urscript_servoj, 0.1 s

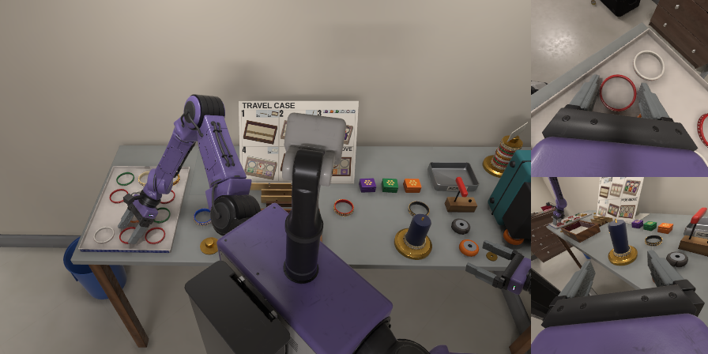R joints 82 45 73 59 152 92 -138, 583 -179 877, -8 97 -21, 100 8 0, 94. L joints 144 52 -79 109 -40 -33 -32, -109 633 785, -73 3 -68, 4 100 0, 69. Torso joints 672. Base. Camera -271 -296 1858, 44 55 -71, 76 -65 -2
servoj([1.4270, 0.7799, 1.2722, 1.0369, 2.6527, 1.5991, -2.4086]) # right
rq_move(0) # right
servoj([2.5215, 0.9106, -1.3705, 1.8945, -0.6911, -0.5722, -0.5582]) # left
rq_move(68) # left
set_torso([0.672])
set_base([0.000, 0.000, 0.0000])

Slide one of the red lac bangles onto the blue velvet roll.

rq_move(77) # left
set_base([0.000, 0.000, 0.0001])
